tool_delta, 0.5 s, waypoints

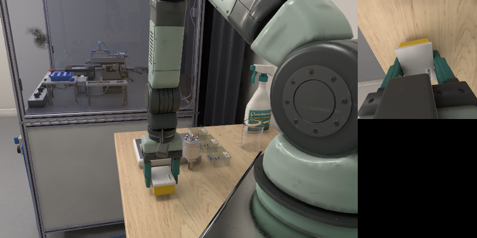R -29 427 641, 0 100 0, 97 0 26, 60. Camera 465, 1 37 93, 100 -4 0

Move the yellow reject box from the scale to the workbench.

R500500513500500500498
